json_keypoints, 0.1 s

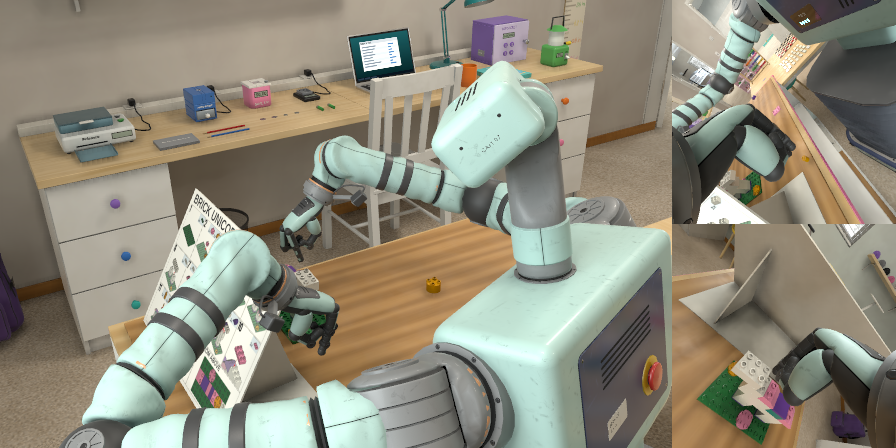R 613 -122 171, 0 0 -100, 34 94 0, 0, tips 18 37 68, 14 40 105, 5 37 63. L 349 99 211, -1 -3 -100, 26 97 -3, 0, tips 18 -37 67, 15 -40 105, 5 -37 63. Base. Camera -204 643 797, 61 -65 -45, -74 -67 -4
{"right": {"points": [612.5, -121.9, 291.1, 609.5, -131.6, 171.1, 616.3, -112.8, 171.1], "thumb": [17.9, 36.5, 67.6], "index": [14.5, 40.0, 104.6], "middle": [5.3, 37.0, 63.0]}, "left": {"points": [350.6, 102.6, 331.4, 351.7, 109.1, 211.2, 346.5, 89.8, 211.7], "thumb": [17.6, -37.3, 67.3], "index": [14.7, -40.2, 104.5], "middle": [5.0, -36.6, 62.7]}, "base": [0.0, 0.0, 0.000]}

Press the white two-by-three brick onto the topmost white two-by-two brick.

{"right": {"points": [612.2, -122.2, 282.9, 608.5, -131.4, 162.9, 615.3, -112.6, 162.9], "thumb": [18.0, 36.8, 67.8], "index": [14.6, 39.0, 104.4], "middle": [5.2, 37.0, 62.9]}, "left": {"points": [350.6, 102.5, 331.4, 351.7, 109.0, 211.1, 346.5, 89.7, 211.7], "thumb": [18.4, -37.6, 67.3], "index": [14.6, -40.1, 105.2], "middle": [5.0, -36.6, 62.6]}, "base": [0.0, -0.2, 0.000]}
